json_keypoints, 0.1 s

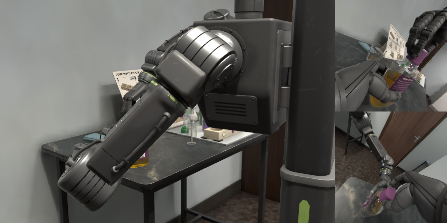R 417 -71 154, -5 2 -100, 46 89 0, 26, tips 13 20 104, 20 59 105, 5 59 105, -8 36 47, -18 35 43. L 419 -66 61, -59 -77 -22, -79 61 -3, 38, tips 12 -14 104, 16 -64 105, 4 -64 105, -10 -63 102, -23 -61 92. Base. Camera -190 805 397, 48 -85 -20, -87 -49 -1
{"right": {"points": [423.1, -74.0, 274.0, 406.3, -91.7, 154.3, 427.5, -50.5, 154.2], "thumb": [13.4, 19.8, 104.1], "index": [20.0, 58.7, 105.0], "middle": [5.2, 58.8, 105.1], "ring": [-8.1, 35.7, 47.1], "little": [-18.4, 35.4, 42.8]}, "left": {"points": [489.7, 26.4, 88.2, 396.0, -48.9, 60.3, 441.4, -84.1, 62.2], "thumb": [12.5, -14.1, 104.5], "index": [15.7, -64.4, 105.3], "middle": [4.1, -64.1, 105.4], "ring": [-10.3, -63.4, 102.4], "little": [-23.1, -60.7, 91.7]}, "base": [0.0, 0.0, 0.000]}

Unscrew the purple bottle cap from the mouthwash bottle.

{"right": {"points": [423.6, -75.3, 274.2, 418.4, -85.5, 153.7, 418.3, -54.1, 155.2], "thumb": [12.6, 36.7, 99.2], "index": [19.0, 49.7, 103.0], "middle": [5.1, 49.7, 102.0], "ring": [-8.2, 36.1, 47.6], "little": [-18.2, 35.5, 42.7]}, "left": {"points": [490.5, 26.7, 88.1, 402.5, -53.0, 60.5, 436.1, -79.1, 61.8], "thumb": [20.0, -68.6, 71.6], "index": [17.2, -32.5, 93.5], "middle": [4.1, -46.1, 99.4], "ring": [-9.8, -56.7, 101.4], "little": [-22.8, -57.7, 91.6]}}
